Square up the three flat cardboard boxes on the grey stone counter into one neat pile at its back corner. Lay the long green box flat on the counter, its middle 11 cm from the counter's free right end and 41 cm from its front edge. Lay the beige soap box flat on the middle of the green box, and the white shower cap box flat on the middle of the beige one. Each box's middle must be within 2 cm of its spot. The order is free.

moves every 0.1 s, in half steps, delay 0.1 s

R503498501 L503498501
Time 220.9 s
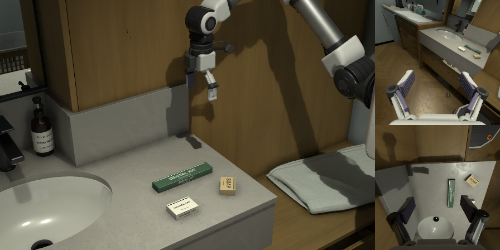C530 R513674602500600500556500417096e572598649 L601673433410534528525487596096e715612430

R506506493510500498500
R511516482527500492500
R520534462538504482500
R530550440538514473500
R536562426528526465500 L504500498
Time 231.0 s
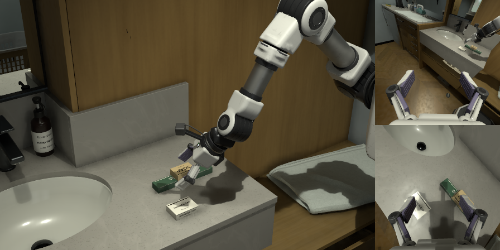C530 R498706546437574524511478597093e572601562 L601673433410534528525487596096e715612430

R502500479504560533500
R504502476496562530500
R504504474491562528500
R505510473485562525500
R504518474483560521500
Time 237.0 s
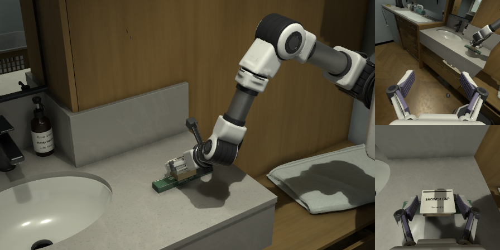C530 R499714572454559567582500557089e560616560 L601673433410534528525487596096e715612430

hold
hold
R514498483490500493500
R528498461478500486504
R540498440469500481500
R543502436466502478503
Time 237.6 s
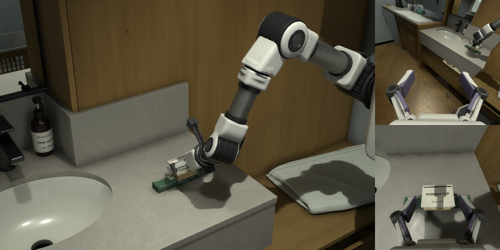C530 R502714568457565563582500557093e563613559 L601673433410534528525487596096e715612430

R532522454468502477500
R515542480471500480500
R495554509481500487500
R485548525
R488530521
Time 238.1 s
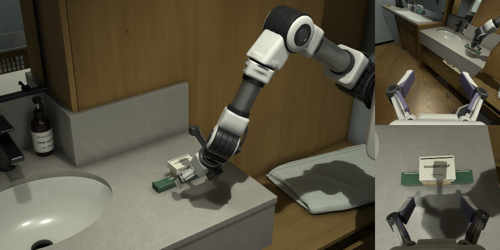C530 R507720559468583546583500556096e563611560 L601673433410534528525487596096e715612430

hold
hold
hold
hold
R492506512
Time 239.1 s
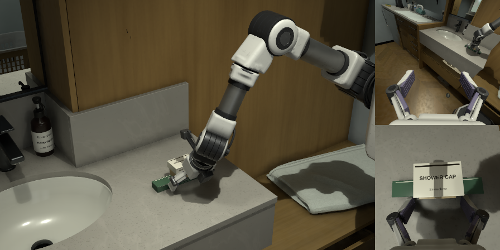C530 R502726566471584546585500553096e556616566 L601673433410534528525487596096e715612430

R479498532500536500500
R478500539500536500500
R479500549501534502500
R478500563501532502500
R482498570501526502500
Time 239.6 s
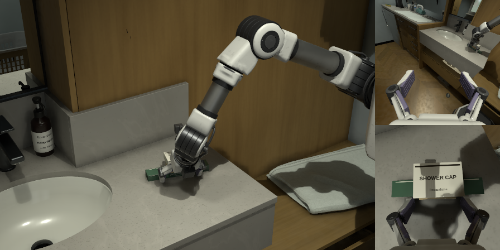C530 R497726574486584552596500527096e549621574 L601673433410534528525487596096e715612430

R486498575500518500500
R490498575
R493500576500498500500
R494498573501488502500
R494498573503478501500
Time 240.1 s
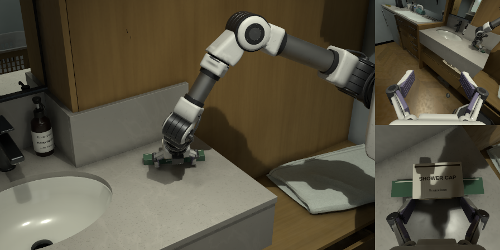C530 R493726592493584553599500514096e543622590 L601673433410534528525487596096e715612430

R496498568503470501500
R495498562503466501500
R496498548500464500500
R496498539500462500500
R496498530500466500500
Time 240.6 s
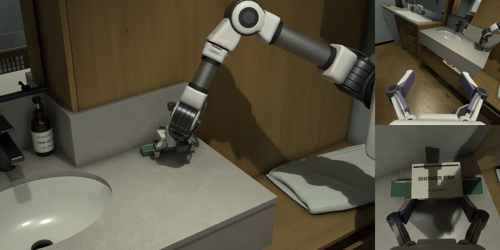C530 R491726608480584550593500537096e543619609 L601673433410534528525487596096e715612430

R496498526501472502500
R495500522501482502500
R493500519500490500500
R494498511
R498498505
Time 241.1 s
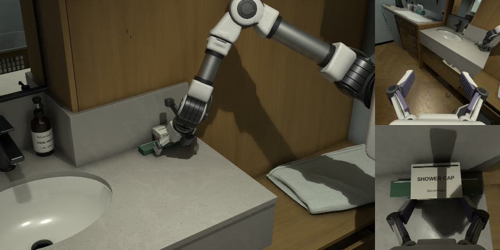C530 R490726614470584545583500556096e544619621 L601673433410534528525487596096e715612430

R501498502
hold
hold
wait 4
R521486475503500503500
R536472450507500506500
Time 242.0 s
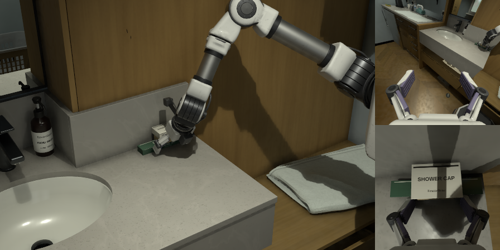C530 R489726614470584545583500556096e544619622 L601673433410534528525487596096e715612430

R542450439517500512500
R536434448525500517500
R529428458532500521500
R525430469532500521500
R520444476527502516500
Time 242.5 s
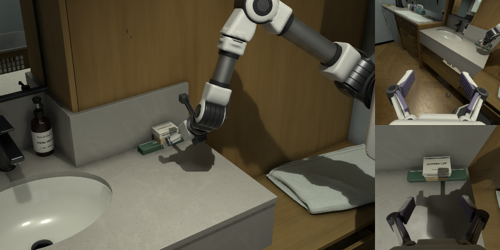C530 R498713601459570559583500556096e549609601 L601673433410534528525487596096e715612430

R514458483521502512500
R507476492
R504490498503500503500
R502498504
hold
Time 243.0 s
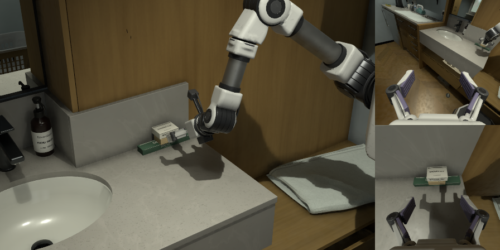C530 R500705598455559567583500556096e554605588 L601673433410534528525487596096e715612430

hold
hold
hold
hold
hold
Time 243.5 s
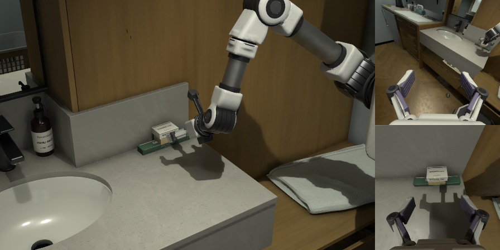C530 R500705598455559567583500556096e554605588 L601673433410534528525487596096e715612430

hold
hold
hold
hold
hold
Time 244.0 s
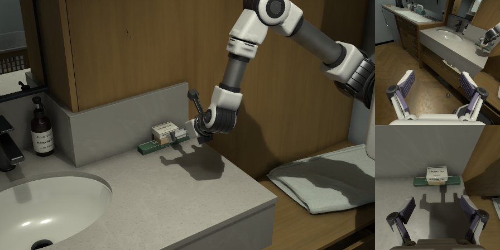C530 R500705598455559567583500556096e554605588 L601673433410534528525487596096e715612430

done
